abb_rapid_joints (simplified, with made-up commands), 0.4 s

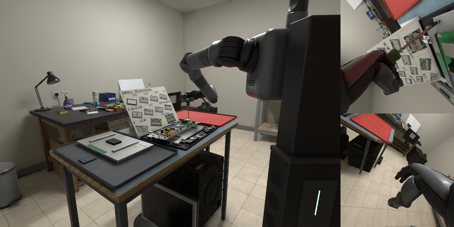R joints -35 105 2 84 -27 44 103, 469 -516 183, 0 0 -100, 84 54 0, 63, tips 16 7 123, 27 86 125, 6 86 125, -16 86 121. L joints 77 49 -108 82 47 -115 52, 561 402 179, -60 79 -13, -80 -58 16, 0, tips 23 -35 95, 24 -40 69, 6 -40 68, -13 -37 60. Torso joints 739. Base. Camera -683 454 370, 98 1 -22, 1 -100 -1
T_ROB_R: MoveAbsJ [-34.9,104.9,2.2,83.6,-26.6,44.1,102.7], v10, fine, tool0;
T_ROB_R: g_MoveTo 62.5;
T_ROB_R: Set_thumb [16.5,7.1,123.4];
T_ROB_R: Set_index [27.1,86.0,124.7];
T_ROB_R: Set_middle [5.6,86.2,124.8];
T_ROB_R: Set_ring [-16.1,86.0,121.2];
T_ROB_L: MoveAbsJ [76.6,48.6,-107.9,81.8,46.7,-115.2,51.6], v10, fine, tool0;
T_ROB_L: g_MoveTo 0.0;
T_ROB_L: Set_thumb [22.6,-35.0,94.8];
T_ROB_L: Set_index [24.4,-40.3,69.2];
T_ROB_L: Set_middle [5.6,-40.3,67.7];
T_ROB_L: Set_ring [-13.0,-37.4,60.4];
Set_torso [738.8];
Set_base [0.0,0.0,0.0];

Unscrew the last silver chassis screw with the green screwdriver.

T_ROB_R: MoveAbsJ [-35.0,105.3,2.1,83.7,-25.9,43.9,102.3], v10, fine, tool0;
T_ROB_R: g_MoveTo 62.0;
T_ROB_R: Set_thumb [16.7,7.7,123.4];
T_ROB_R: Set_index [27.3,85.3,124.7];
T_ROB_R: Set_middle [5.6,86.8,124.6];
T_ROB_R: Set_ring [-16.3,86.0,121.2];
T_ROB_L: MoveAbsJ [85.3,37.8,-121.8,68.0,75.6,-115.2,58.9], v150, fine, tool0;
T_ROB_L: Set_thumb [22.7,-36.1,93.7];
T_ROB_L: Set_index [24.4,-40.9,66.2];
T_ROB_L: Set_middle [5.6,-41.4,60.8];
T_ROB_L: Set_ring [-13.0,-40.3,57.9];
Set_base [0.0,0.1,0.0];
